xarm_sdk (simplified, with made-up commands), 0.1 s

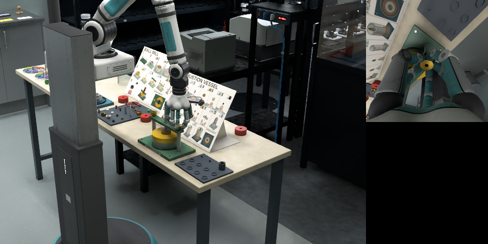R 228 -343 993, 0 1 -100, -95 32 0, 22, tips 0 -20 145, 15 -11 145, 12 14 146, -6 18 145, -20 -1 145. Base. Camera -989 -1888 1855, 58 72 -40, 78 -62 1
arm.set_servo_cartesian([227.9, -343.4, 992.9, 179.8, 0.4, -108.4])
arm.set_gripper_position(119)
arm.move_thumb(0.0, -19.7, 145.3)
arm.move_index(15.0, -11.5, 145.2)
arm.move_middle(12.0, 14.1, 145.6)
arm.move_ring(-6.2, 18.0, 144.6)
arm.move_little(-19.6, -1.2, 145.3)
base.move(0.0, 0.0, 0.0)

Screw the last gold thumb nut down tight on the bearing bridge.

arm.set_servo_cartesian([228.4, -342.4, 994.1, 179.8, 0.5, -117.1])
arm.set_gripper_position(38)
arm.move_thumb(0.0, -6.5, 138.1)
arm.move_index(1.6, 3.1, 135.2)
arm.move_middle(-5.2, 1.0, 133.1)
arm.move_ring(-5.3, -3.1, 134.6)
arm.move_little(3.9, -5.8, 132.3)
base.move(0.0, 0.3, 0.0)
